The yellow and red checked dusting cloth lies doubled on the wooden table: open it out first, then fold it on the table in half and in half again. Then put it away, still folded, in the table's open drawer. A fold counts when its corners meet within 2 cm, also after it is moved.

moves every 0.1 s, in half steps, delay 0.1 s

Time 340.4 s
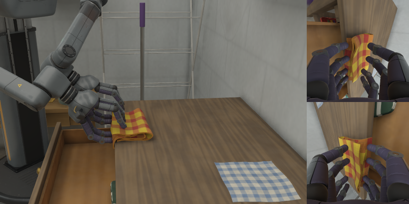C522 R468630495574567509433574493051t522465676i522535676m478535676r478465676e322552513 L465626523574567509567426508052t522535676i522464676m478465676r478535676e436527606

L513488501
L514492503
L516494502
L514496503
L511498502
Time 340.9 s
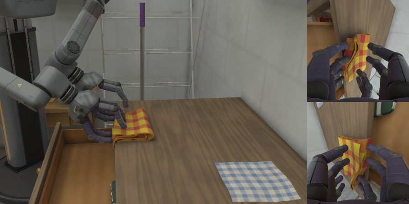C522 R468630495574567509433574493051t522465676i522535676m478535676r478465676e322552513 L468623523574567509567426508051t522535676i522465676m478465676r478535676e439525607

hold
hold
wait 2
L496502500
L490504499
L484506498
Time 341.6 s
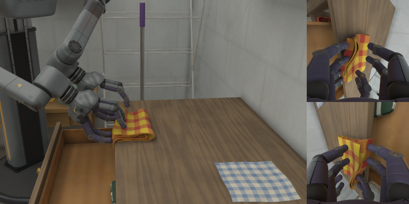C522 R468630495574567509433574493051t522465676i522535676m478535676r478465676e322552513 L469623523574567509567426508051t522535676i522465676m478465676r478535676e440525607

L484508498
L487512499
L490516499
L496518500
L500518500
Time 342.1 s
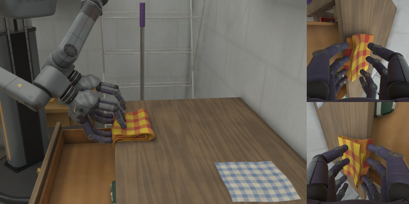C522 R468630495574567509433574493051t522465676i522535676m478535676r478465676e322552513 L465626523574567509567426508051t522535676i522465676m478465676r478535676e437527606

L501520502
L501520502
L506516501
L504516500
L503516501
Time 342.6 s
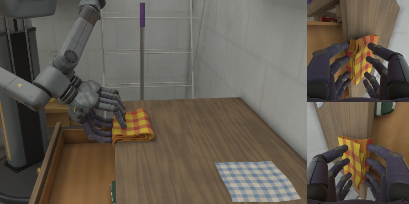C522 R468630495574567509433574493051t522465676i522535676m478535676r478465676e322552513 L466631523574567509567426508051t522535676i522465676m478465676r478535676e434530606

L503514501
L503508501
Lm500498501
hold
hold
R503504501500500507500t500504500i500496500m500496500r500503501 L503502505499500506500t500496500i500504500m500502501r500497500
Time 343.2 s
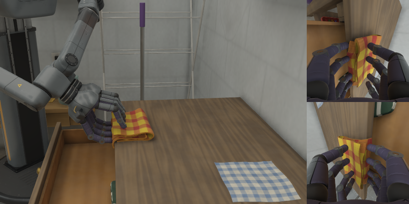C522 R468630495574567509433574493051t522465676i522535676m478535676r478465676e322552514 L466634523573567508567426508051t522535676i522465676m478466675r478535676e433532606

R504508500498500516500t500505500i500495500m500495500r500504501 L503504505499500510500t500493499i500510498m500508499r500490498
R509510499496500519500t500501500i500499500m500499500r500501500 L503504505499500513500t500481495i500526492m500526492r500473492
R506510498497500521500t500507498i500490497m500490497r500510497 L503504505500500514500t500472490i500539484m500540484r500461484
R504508500497500521500t500501500i500498500m500498500r500502500 L506502506500500514500t500481493i500526490m500529490r500473490
R504508500499500520500t500501500i500499500m500499500r500501500 L512504507499498513500t500491498i500513497m500512498r500489497
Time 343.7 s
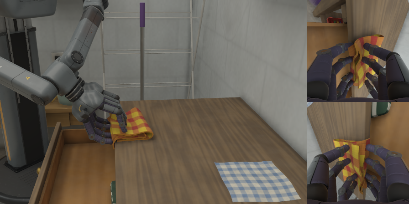C522 R469633495564576508424565492042t522469676i522530676m478531676r478469676e328548511 L465635523567574507574433508020t522521673i522482672m478482671r478517672e438531608

R506508498498500518500t500503500i500496500m500496500r500504500 L513506506498498511500t500497500i500505500m500505501r500496500
R506508501497500514500t500507498i500492498m500492498r500508498 L512510507500500507500t500501502i500499502m500499503r500501502
R498508501501500502500t500505499i500494499m500494499r500506499 L508514505502500499500i500500501m500500502
R493510500502500489500r500504499 L502516503502498489500i500501500
R489512498502500482500t500501500i500499500m500499500r500502500 L497518502504498483500i500501499m500501500r500500501
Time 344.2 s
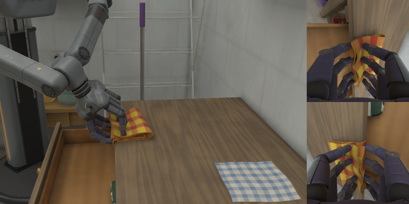C522 R469634495555583506417555491032t522474675i522525675m478525675r478474675e334545511 L464635524562578506578438509021t522521674i522481675m478479674r478518673e441530610

R486514497502500477500 L494516502504498483500t500500501i500500499m500501500r500501501
R484514498502500477500i500501501m500501501r500502500 L489514502503498486500i500499500r500501501
R482514498502500477500r500502500 L487512501501498490500t500499500m500499500r500500501
R482512498504500476500t500502500i500501501 L483512499501500494500i500499501m500499501r500499501
R482512498503500479500i500501500 L480510499502500496500t500498499
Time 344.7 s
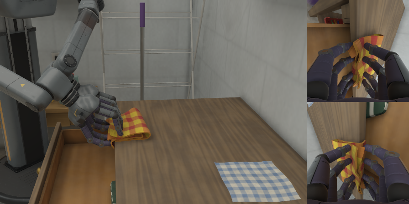C522 R466636495570571508430571492033t522473676i522525675m478526675r478471676e323552513 L463636524573568508568427509026t522525676i522480675m478479675r478523675e432533606

R485510495500500486500t500502500 L483506499
Li500499500m500499500r500496499
Rr500503499 L496506500
L498506501
hold
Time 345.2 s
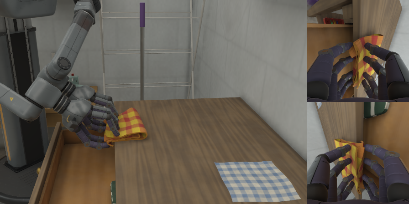C522 R464636495577563509438578492035t522472676i522526675m478526676r478471676e318558518 L460636524574566509566425508029t522527676i522478676m478478675r478526676e429534605

hold
R502504499t500501499i500501500m500501500r500502499 L503504501t500498499i500498500m500498500r500497499
Rt500496500i500506501m500506501r500497500 L506500501t500504500i500492501m500493501r500503500
Rt500490500i500511500m500512500r500491500 L503502501t500511500i500485501m500486501r500511500
R499506498t500488500i500513500m500513500r500489500 L500506500t500514500i500484500m500484500r500514500
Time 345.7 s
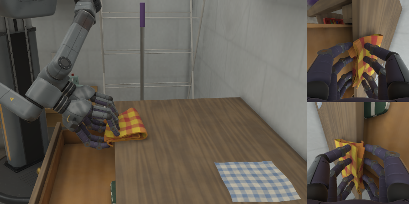C522 R464636495577563509438578493036t522472676i522527676m478527676r478471676e318558518 L460636524574567509566425508032t522527676i522476676m478475676r478526676e430534605

R496508498499502503500t500490500r500491500 L497506499t500511500r500513500
R496504498500502504500t500493500r500494500 L497506499t500506500r500510500
R497502499500500507500r500496500 L496504500499500503500t500501500m500498500r500507500
R496502500499498510500 L496502500499500506500
R494500499498500511500t500501500i500498500m500498500r500501500 L496502500499500506500r500501500
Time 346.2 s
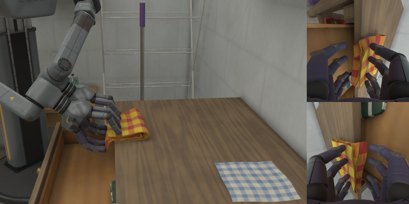C522 R463638494575565509435576493063t522458676i522540676m478540676r478458676e318557517 L460637524573567509567426508062t522541676i522460676m478460676r478543676e430534605

R494500499499500513500t500507499i500491499m500491499r500510499 L494502499498500508500t500499500i500501500m500501500r500499500
R496498500498500516500t500513498i500483497m500483497r500519497 L494500499499500513500t500495499i500507499m500507499r500492499
R496496500498500518500t500517496i500478494m500478494r500525494 L496498500499500517500t500490498i500513498m500513498r500486498
R496496500498498523500t500512498i500487497m500486497r500518496 L496496500497500521500t500488498i500515497m500515497r500484498
R496498500498500523500i500495500m500495500r500511499 L498496501497500521500t500492499i500509499m500509499r500490499
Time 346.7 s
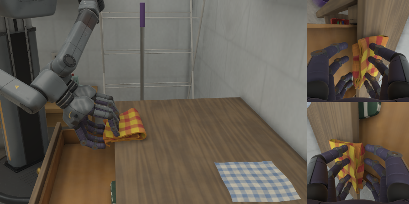C522 R462637494567574507426567492039t522467674i522525673m478525673r478468675e322550512 L458637523566574508574433509053t522538675i522466675m478466675r478539675e434533607

R496504498498500516500t500503501i500502502m500501502r500506500 L497500499498500516500i500503500m500503500
Rt500501501i500504503m500502502r500504501 Lt500496500i500499501m500499501r500496500
Rt500501501m500502501r500503500 Lt500497500i500498501m500498501r500497500
Ri500503502 Li500498501m500497501r500498500
Rm500502501r500503500 Lt500498500i500498501r500498500
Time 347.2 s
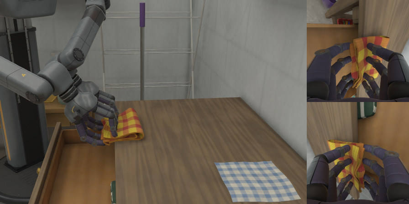C522 R461636494559580506420560491032t522471675i522523674m478523674r478471675e325546510 L458636523559581506580441510040t522533675i522474674m478474674r478534675e440531609

Rt500501500i500502500r500502500 Li500498501m500498501r500499500
Ri500502500 Li500498501m500498501
Rm500501500 Lt500498500
Li500498500
Rt500501500m500501500r500502500 Lt500498500r500499501
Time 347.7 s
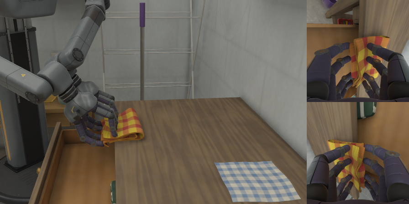C522 R461636494559580506420560491036t522470675i522526675m478525675r478471675e325546510 L457636523559581506580441510044t522534676i522471676m478470676r478535675e439531609

R500510500502500499500 L500504500m500499500
R503510501504500488500r500501500 L497496499
R504512502505500478500i500501500 L494488499r500499500
R504514502503500475500 L487488499502500499500
R506514501502500473500 L480490499502500496500
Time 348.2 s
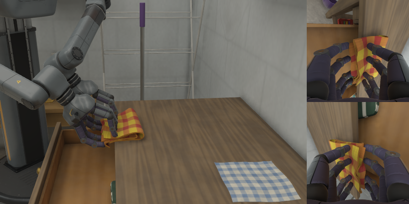C522 R461636494566575508426567492036t522471675i522526675m478526675r478471675e321549512 L457635523558581506580441510044t522533676i522469676m478469676r478535676e440530609

R508514502503500472500 L477488498501500494500r500499500
R508514502503502472500 L482486498500500496500t500502500i500496500m500497500
R508514502503502472500 L486486497500500496500t500508500i500490500m500491500r500506500
R508514502502502473500 L494486499r500506500
R507516500502502473500 L500488500502500496500
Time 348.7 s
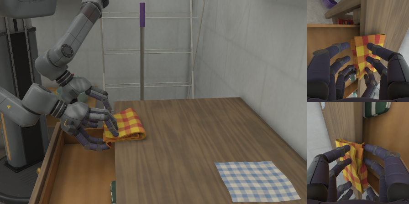C522 R463638494583555511445584494037t522471675i522527675m478526675r478471675e316564523 L452631523562578507578438509050t522535676i522466676m478466676r478535676e438528608

R504514500501502476500 L506490501502500496500
L503496501501500497500
R500508500t500501500
R500508500500502500500t500501500
hold
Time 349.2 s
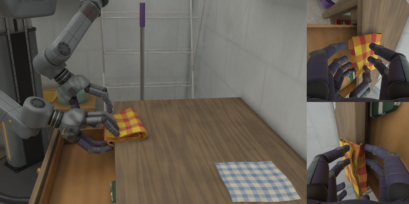C522 R465639495591541511459591495038t522470676i522527675m478526675r478470675e317574534 L452629523564577507576436509061t522540676i522460676m478460676r478540676e438527607

Lt500499500i500498500m500497500r500499500
Lt500481500i500488500m500487500r500489501
hold
Lt500482500r500489501
Li500496500r500488500
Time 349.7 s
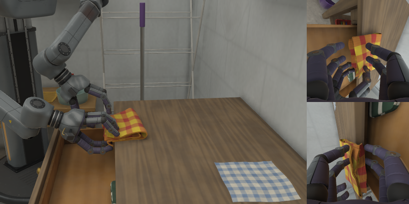C522 R465639495591541510460591495038t522469676i522527675m478526675r478470675e317575534 L452629523564577507576436509055t522525676i522451676m478451676r478533677e438527607

Lr500488499
hold
hold
hold
Lr500499500
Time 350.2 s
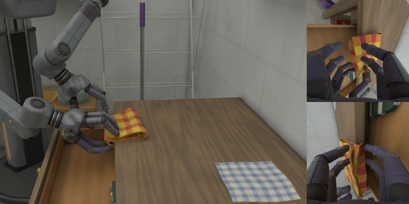C522 R465639495591541510460591495038t522469676i522527675m478526675r478470675e317575534 L452629523564577507576436509051t522517676i522448676m478448676r478518676e438527607

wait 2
L517498496498500508500
L533496495498500516500
L543498496498500523500
L542500495496500527500
L533504493496500527500
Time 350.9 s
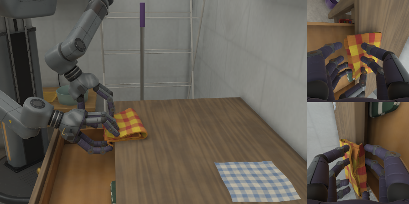C522 R465639495591541510460591495039t522469676i522527675m478526675r478469675e317575534 L458629522553584506584446510051t522517676i522448676m478448676r478518676e443527610

L522512493497500525500
L512518497498500518500
L506520498499500513500
L503512498
hold
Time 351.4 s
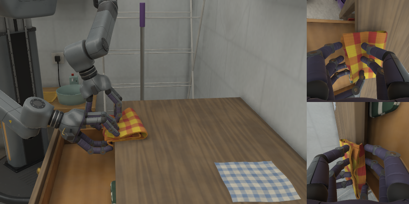C522 R465639495591541510460591495039t522469676i522527675m478526675r478469675e317575534 L462632521537593505592462511050t522517676i522448676m478448676r478517676e448529615

L502506499498500501500
hold
hold
Li500508500m500512500
hold
